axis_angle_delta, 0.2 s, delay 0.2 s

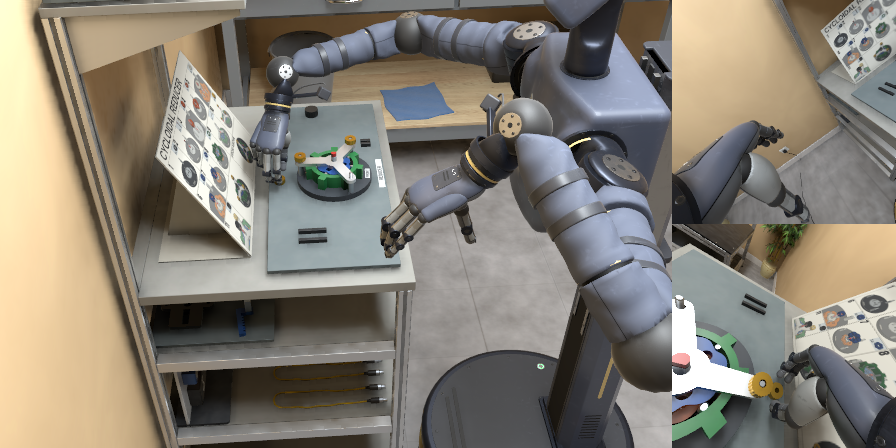R 596 -269 46, 0 0 -100, 32 95 0, 33, tips 15 23 124, 24 71 125, 6 71 125, -10 40 66, -22 39 59. L 340 301 335, 0 0 -100, -100 0 0, 96, tips 15 12 123, 21 -106 124, 4 -106 125, -13 -107 122, -28 -104 102. Base. Camera 481 1111 1053, -1 -76 -65, -100 3 -2

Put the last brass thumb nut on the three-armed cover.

right position: -0.1 0.0 -1.5; gripper: 3.4; thumb: 0.0 0.0 0.0; index: 0.0 0.0 0.0; middle: 0.0 0.0 0.0; ring: 0.0 0.0 0.0; little: 0.0 0.0 0.0
left position: 0.0 0.0 0.0
base: 0.0 0.0 0.0
